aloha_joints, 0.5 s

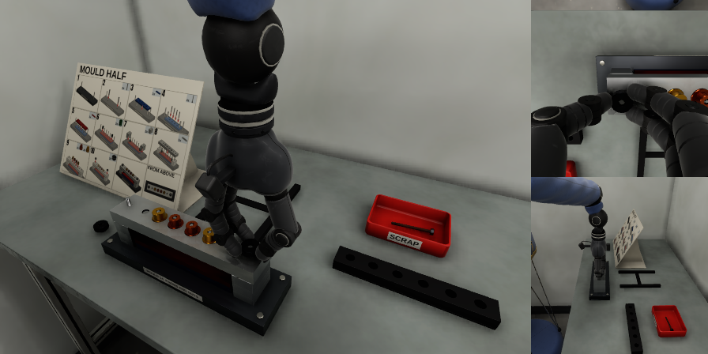R joints 128 48 -121 131 -73 17 82, 580 -254 127, 0 0 -100, 6 100 0, 16, tips 0 -20 177, 15 18 178, -15 19 178. Torso joints 607. Base. Camera 319 -420 435, 74 40 -54, 47 -88 -1
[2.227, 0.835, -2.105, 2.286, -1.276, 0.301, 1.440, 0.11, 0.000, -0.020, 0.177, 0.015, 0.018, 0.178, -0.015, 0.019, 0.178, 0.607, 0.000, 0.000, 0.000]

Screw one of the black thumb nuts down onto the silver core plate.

[2.206, 0.840, -2.075, 2.288, -1.295, 0.300, 2.385, 0.01, 0.000, -0.006, 0.171, 0.015, 0.009, 0.175, -0.015, 0.009, 0.175, 0.607, 0.000, 0.000, 0.000]
